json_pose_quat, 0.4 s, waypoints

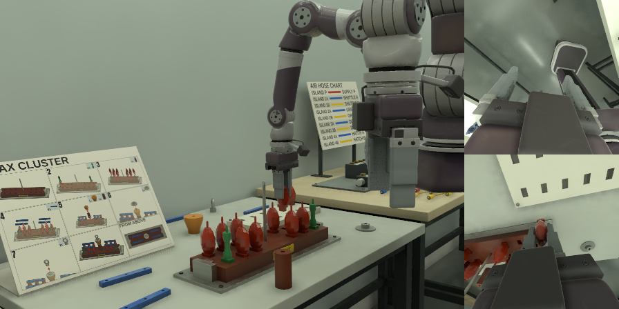R 323 -351 934, 0 -1 -100, -66 -75 0, 24. L 240 409 1093, 1 -1 -100, 0 -100 1, 94. Base. Camera 425 1041 1222, 3 -99 -12, -100 -3 -3
{"right": {"position": [0.323, -0.351, 0.934], "rotation": [0.003, 0.935, -0.354, 0.001], "gripper": 0.024}, "left": {"position": [0.240, 0.409, 1.093], "rotation": [0.003, 1.000, 0.000, 0.003], "gripper": 0.094}, "base": [0.000, 0.000, 0.000]}

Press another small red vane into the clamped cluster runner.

{"right": {"position": [0.327, -0.260, 0.928], "rotation": [-0.002, 0.935, -0.354, 0.001], "gripper": 0.000}, "left": {"rotation": [0.004, 1.000, 0.000, 0.003]}}
